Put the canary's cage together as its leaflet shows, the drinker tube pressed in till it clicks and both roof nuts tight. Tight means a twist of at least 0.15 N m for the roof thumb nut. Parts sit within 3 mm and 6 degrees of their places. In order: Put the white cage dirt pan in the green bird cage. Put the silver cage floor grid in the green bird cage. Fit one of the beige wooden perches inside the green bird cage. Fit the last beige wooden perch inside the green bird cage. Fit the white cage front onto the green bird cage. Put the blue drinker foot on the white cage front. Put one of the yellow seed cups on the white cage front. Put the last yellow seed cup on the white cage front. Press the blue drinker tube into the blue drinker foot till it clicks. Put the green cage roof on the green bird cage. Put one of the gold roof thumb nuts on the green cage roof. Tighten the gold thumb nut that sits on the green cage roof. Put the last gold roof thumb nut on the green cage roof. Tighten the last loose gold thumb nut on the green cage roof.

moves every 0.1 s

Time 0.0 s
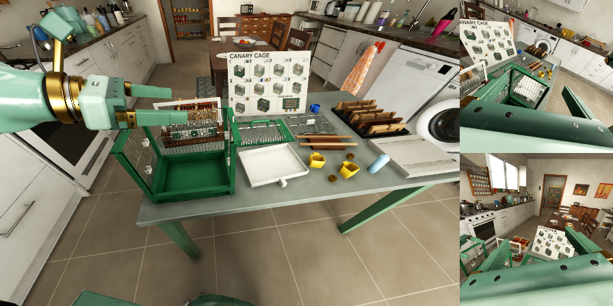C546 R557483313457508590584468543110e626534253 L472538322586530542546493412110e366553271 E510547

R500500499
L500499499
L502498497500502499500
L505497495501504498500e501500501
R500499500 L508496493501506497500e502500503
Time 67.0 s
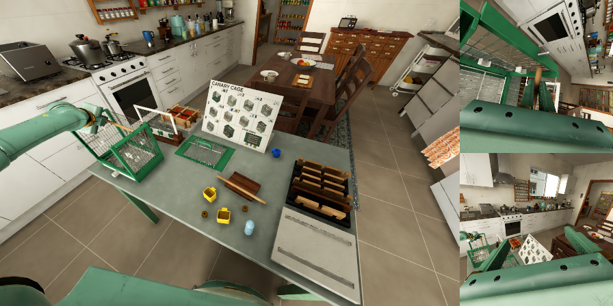C546 R560484328457508590584468543110e626534257 L355603401477559577533430563011e374554288 E510547

L500527499
L500521500
L500516500
L499512499
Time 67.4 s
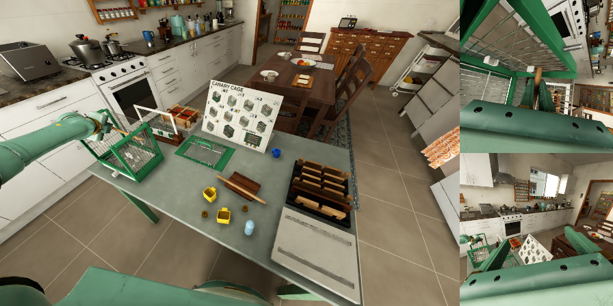C546 R560484328457508590584468543110e626534257 L355611401477559577533430563011e376558290 E510547

L500510499
hold
L501504501
hold
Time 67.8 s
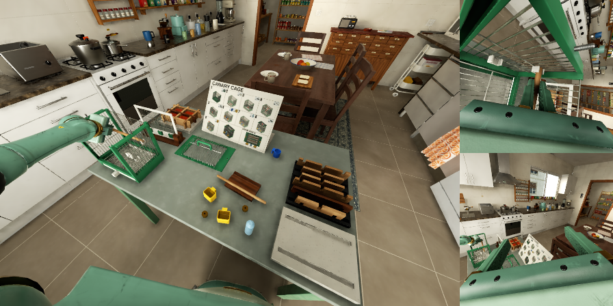C546 R560484328457508590584468543110e626534258 L355614401477559577532430564011e377559290 E510547

hold
hold
L500500500500500500500
hold
hold
hold
L500500500
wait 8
L500500500500500500517
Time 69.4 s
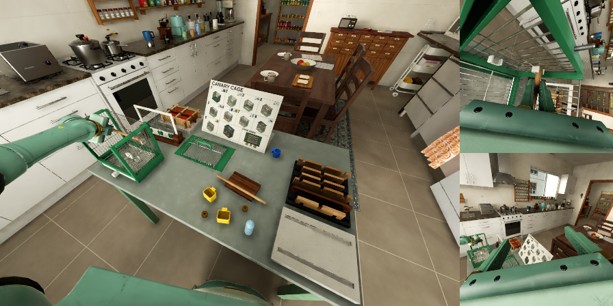C546 R560484328457508590584468543110e626534257 L355613400477559577532430564011e377559290 E510547

hold
hold
hold
L501496496
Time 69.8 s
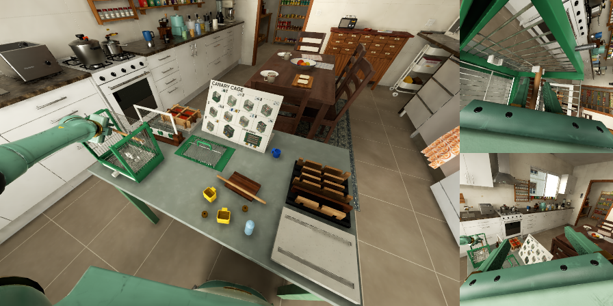C546 R560484328457508590584468543110e626534257 L355614400477560577532430564028e377559290 E510547

L504489489500501501500
L507481481
L509474474
L515468473
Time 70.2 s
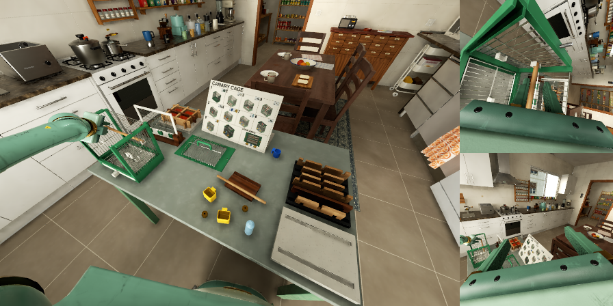C546 R560484328457508590584468543110e626534257 L358605392477559577533430563028e370554282 E510547

L527462478499500500500
L540460485497501501504
L550461492496501502500
L557465496494502502497
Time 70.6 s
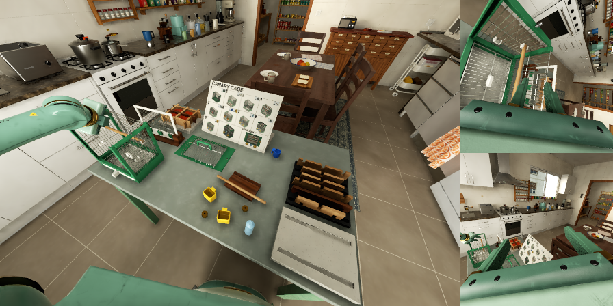C546 R560484328457508590584468543110e626534257 L375589387476562575535433566030e366548276 E510547

L561472497493502503500
L564478495491503504500
L566485493490503504500
L567492490489503505500e525505536
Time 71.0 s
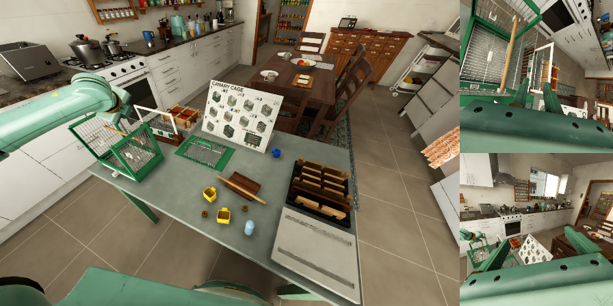C546 R560484328457508590584468543110e626534257 L401581384475569568541444572029e372550286 E510547

L567500487489503505500
L565508483491503505505
L563516480493502504500
L560523477494502503497
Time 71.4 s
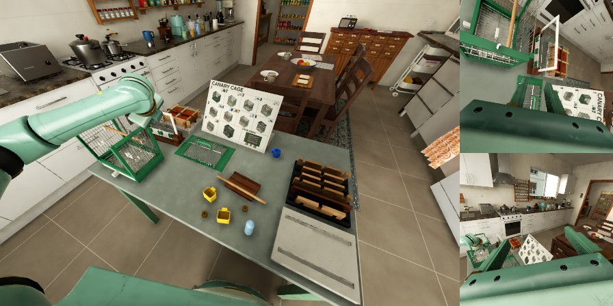C546 R560484328457508590584468543110e626534257 L427586377473575561547455576034e383553299 E510547

L558528476495501502500
L555532475495501502500
L553533475495501502500
L552534475496502502500
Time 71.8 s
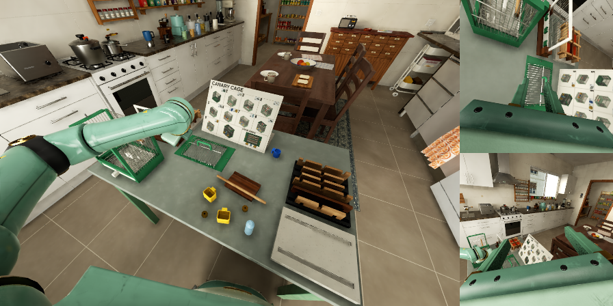C546 R560484328457508590584468543110e626534257 L450599366471578556549462578031e397560308 E510547

L552536475496502502500
L551537476495501503500
L551538477495501503500
L551538476495502503504
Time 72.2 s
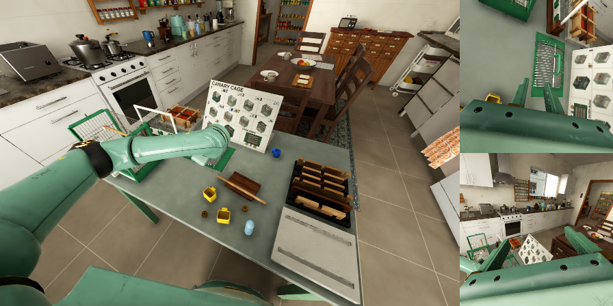C546 R560484328457508590584468543110e626534257 L471615356469580551552469580031e415569313 E510547

L549538476495502502500
L546536478495502502500
L540532481496501502497
L532525485497501502500
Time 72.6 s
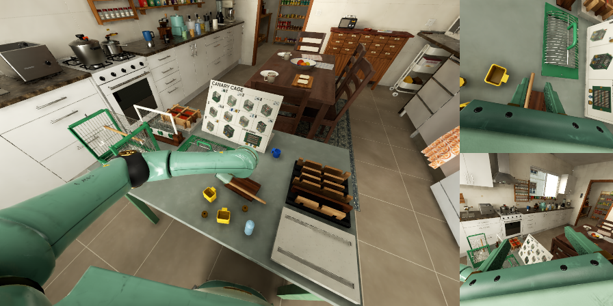C546 R560484328457508590584468543110e626534257 L489629348467582547555476580032e435577313 E510547

L523517489498501501500
L514511493
hold
hold
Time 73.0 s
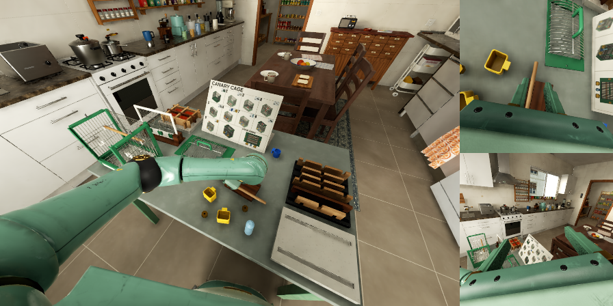C546 R560484328457508590584468543110e626534257 L494633346466582546555478580032e442579311 E510547

hold
hold
hold
L499499500
hold
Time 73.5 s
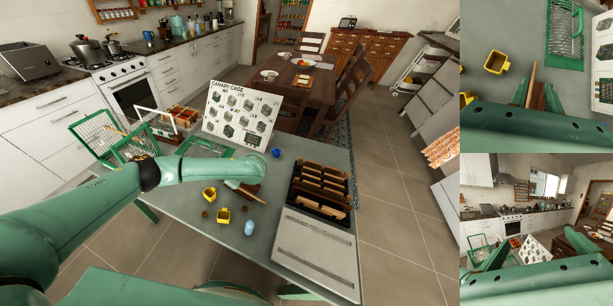C546 R560484328457508590584468543110e626534257 L494633346467582546555478580032e442579311 E510547

hold
hold
L497510502500500500503
L494521506500501500496
L492528508
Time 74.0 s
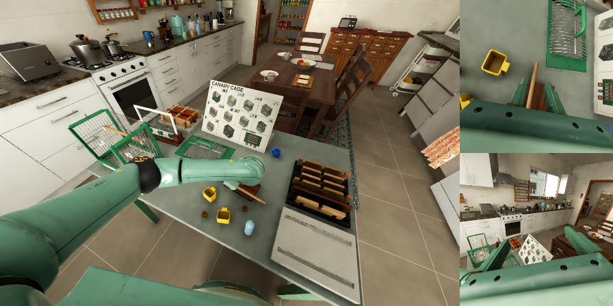C546 R560484328457508590584468543110e626534257 L493637347467582546556478580028e441580310 E510547

L491528509
L492524509
L493519509
L494515508
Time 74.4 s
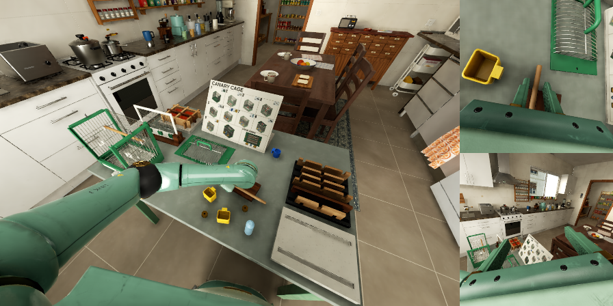C546 R560484328457508590584468543110e626534257 L490648351467582546556478580028e441583309 E510547

L495511506
L497505503
L499501501
hold
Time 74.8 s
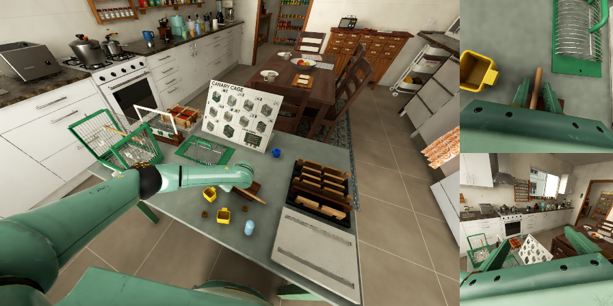C546 R560484328457508590584468543110e626534257 L488651353467583546556478580028e441583308 E510547

hold
L500499500500500500472
hold
hold
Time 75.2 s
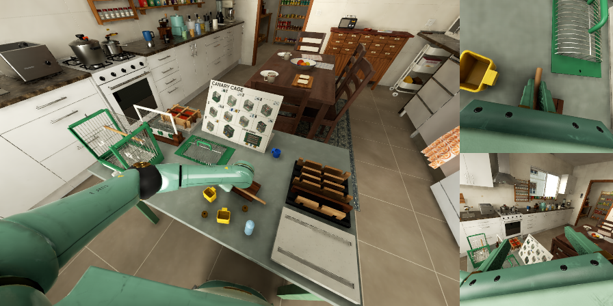C546 R560484328457508590584468543110e626534257 L488651353467583546556478580011e441583308 E510547

L500500499
L500499499
L500492499
L500484499
L500478500
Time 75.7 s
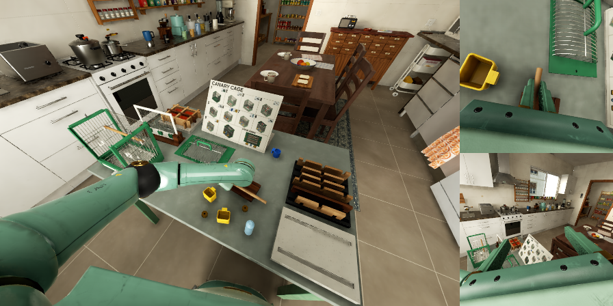C546 R560484328457508590584468543110e626534257 L489646353467583546556478580011e440583309 E510547

L499478500
L499482500
L500487500
L500493500
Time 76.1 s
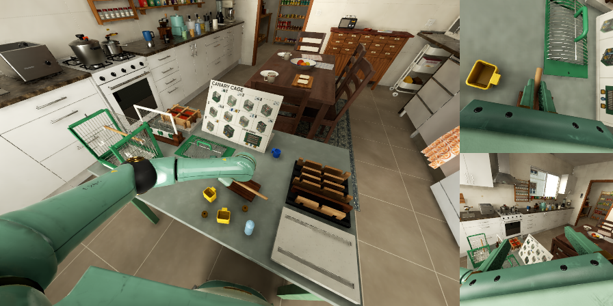C546 R560484328457508590584468543110e626534257 L489640353467583546556478580011e438580310 E510547

L500497499
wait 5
L500500499
hold
hold
hold
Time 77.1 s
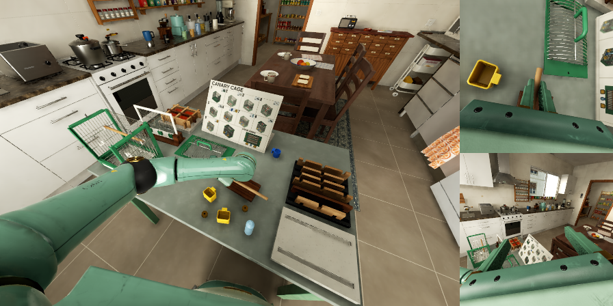C546 R560484328457508590584468543110e626534257 L489640352467582546556478580011e438580310 E510547

L491491502500499499500e490493504
L481480505501499499500
L469468509501499499500
L462461512501498499500
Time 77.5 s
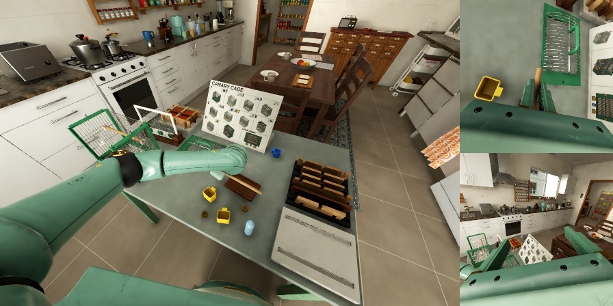C546 R560484328457508590584468543110e626534257 L480630355468582547555476580011e430576312 E510547

L457456513502498499500
L455455513502498499500
L453455514502498499500
L452456514501497499500
